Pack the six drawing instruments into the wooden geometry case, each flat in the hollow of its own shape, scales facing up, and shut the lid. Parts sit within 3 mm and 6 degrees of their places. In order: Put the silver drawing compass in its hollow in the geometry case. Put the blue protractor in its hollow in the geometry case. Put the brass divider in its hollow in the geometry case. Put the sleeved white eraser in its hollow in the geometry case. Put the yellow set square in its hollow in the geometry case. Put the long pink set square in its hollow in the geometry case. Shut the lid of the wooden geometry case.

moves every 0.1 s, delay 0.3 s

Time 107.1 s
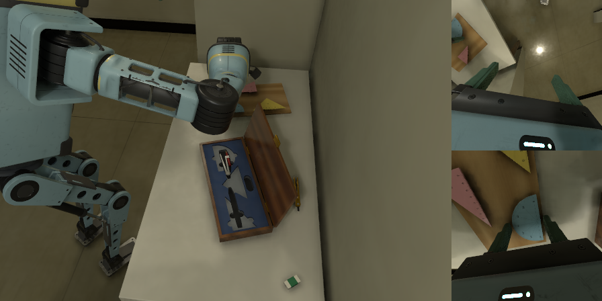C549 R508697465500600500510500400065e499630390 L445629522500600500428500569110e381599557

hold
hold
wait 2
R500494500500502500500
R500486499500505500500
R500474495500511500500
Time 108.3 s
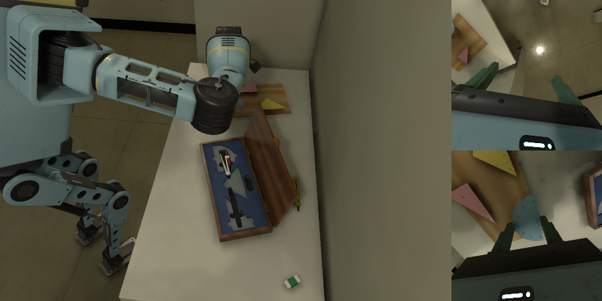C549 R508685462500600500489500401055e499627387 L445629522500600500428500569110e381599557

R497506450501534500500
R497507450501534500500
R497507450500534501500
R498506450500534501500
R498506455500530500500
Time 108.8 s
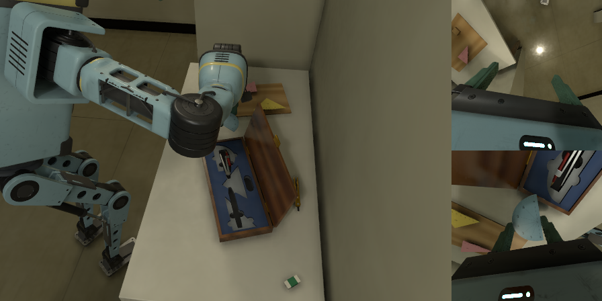C549 R506685436500600501431501428055e491618364 L445629522500600500428500569110e381599557

R498507463500525500500
R498509477500516500500
R499510489500507500500
R500507496500502500500e499504499
hold
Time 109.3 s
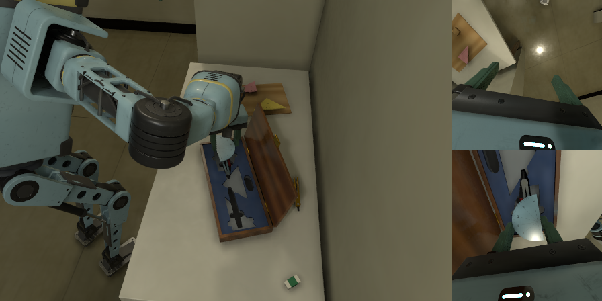C549 R505689412500600501403500475055e478606347 L445629521500600500428500569110e381599557

hold
hold
R500504501499500500500
R500508501
R500510500499500499500
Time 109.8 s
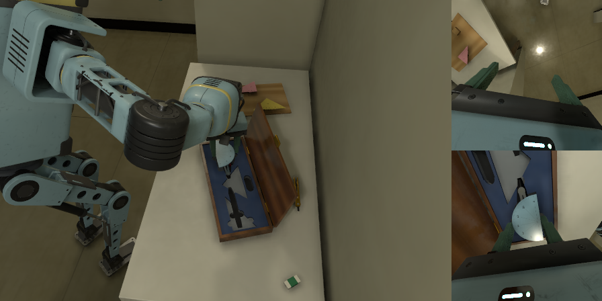C549 R505691411500600501402500478055e477606346 L445629521500600500428500569110e381599557

R500509499
R499506500
R500502500
hold
hold
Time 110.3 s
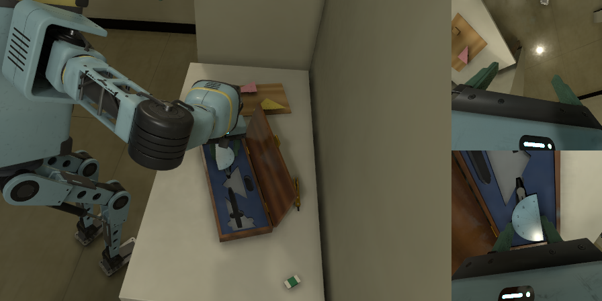C549 R505695411501600500402501479055e478607347 L445629522500600500428500569110e381599557

R500500500500500500514
R500500500500500500503
hold
hold
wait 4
R500494500
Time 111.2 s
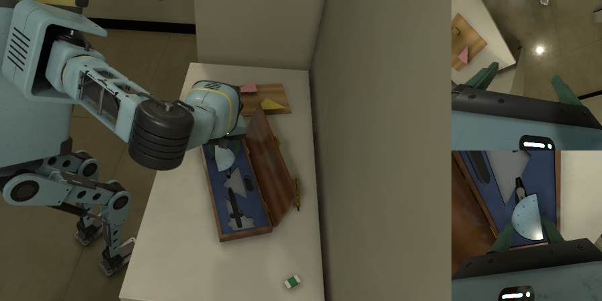C549 R505696411501600500402501479058e478607347 L445629522500600500428500569110e381599557

R500485500
R501472500
R501461500
R502452500
R505449498500501501496
R513451494499503501500
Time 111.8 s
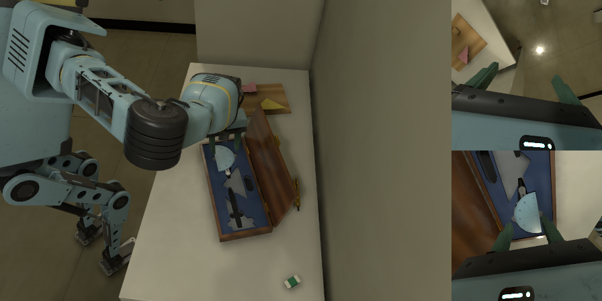C549 R505687411501600500402501478058e477605346 L445629522500600500428500569110e381599557

R524456489498504500494
R535466484497505500500
R542476481497507500494e510508508
R546483479497508500500
R547487478496508500494
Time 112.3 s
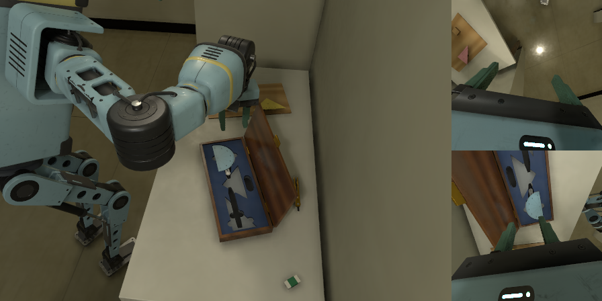C549 R512661407501600498402501482048e473601343 L445629522500600500428500569110e381599557

R547489478496508500500
R547493479496507499494
R544502479496507499500
R539513481496507500500
R531524485497505500500
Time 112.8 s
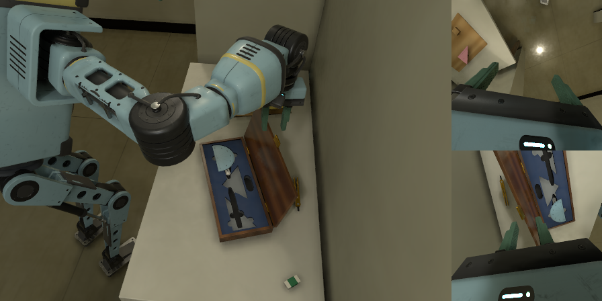C549 R537652396500600493400499497030e480606349 L445629522500600500428500569110e381599557

R522532490498503499497
R514536493498502499500
R508537496
R503537498
R500536499
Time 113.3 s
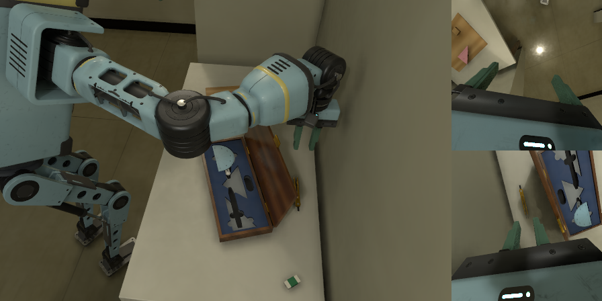C549 R554663388498599489400499506027e487612358 L445629522500600500428500569110e381599557

R499535500
R500536500
R500535500
R500534500e503506506
R500526500
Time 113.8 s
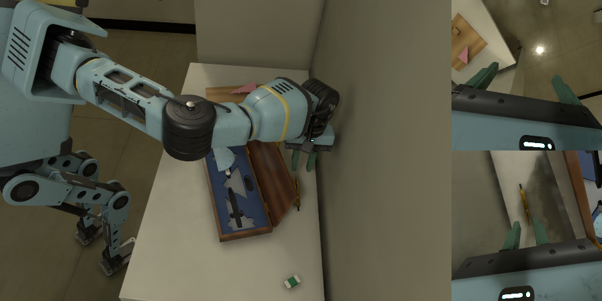C549 R556682387498599488400499507027e489616360 L445629521500600500428500569110e381599557

R500516500
R499509499
hold
hold
hold
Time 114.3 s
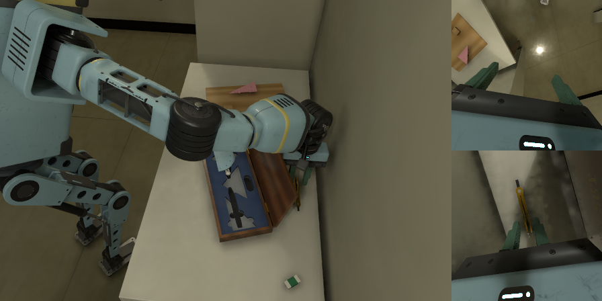C549 R556696387498599488400499507027e490620363 L445629522500600500428500569110e381599557

R500501500500500500497
R500503501500499499500
R500505501500499499505
R500505501
R500505501
R500505500500499500500
R500505500
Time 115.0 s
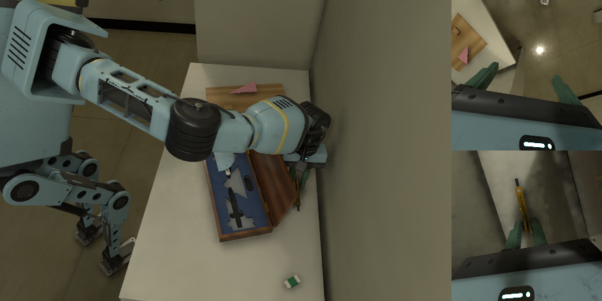C549 R556698387500599488400500506022e490620363 L445629522500600500428500569110e381599557

R500504500
hold
R500502500
R500500500
hold
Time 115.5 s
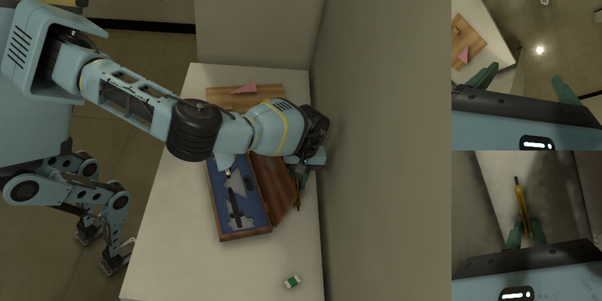C549 R556700388500599488400500505022e490621363 L445629522500600500428500569110e381599557

hold
hold
hold
hold
hold
R500499500500500500487
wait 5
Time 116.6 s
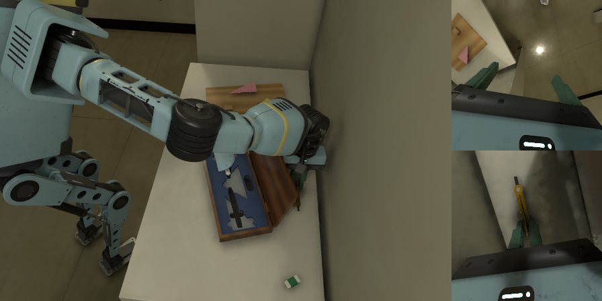C549 R556700388500599488400500505012e490621363 L445629522500600500428500569110e381599557

R500494500
R500486500
R500476500
R500468500
R501464500
R501465501
R501465501
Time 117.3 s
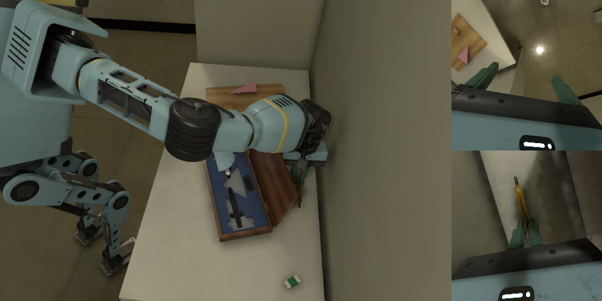C549 R556694388500599488400500505011e490619362 L445629522500600500428500569110e381599557

R500465500
R499464500500502500500
R498463499500504500500
R494464496499508500500
R488465494499514500500
